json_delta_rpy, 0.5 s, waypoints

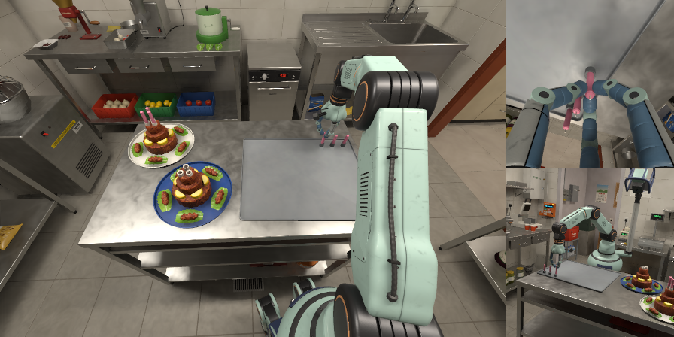R 537 -318 941, 0 0 -100, 92 -38 0, 8, tips 0 -12 146, 11 6 146, -10 6 147. Base. Head -20 52. Camera 45 184 1497, 59 -21 -78, -34 -94 0

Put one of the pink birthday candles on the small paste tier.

{"arm": {"position": {"x": -10.2, "y": 185.6, "z": 62.9}, "grip": 0.00, "thumb": {"thumb_x": 0.0, "thumb_y": 4.0, "thumb_z": -1.9}, "index": {"index_x": -6.6, "index_y": -3.6, "index_z": -3.3}, "middle": {"middle_x": 6.3, "middle_y": -3.5, "middle_z": -3.6}}, "base": {"forward": -0.1, "left": 0.2, "turn_left": 0.0}}
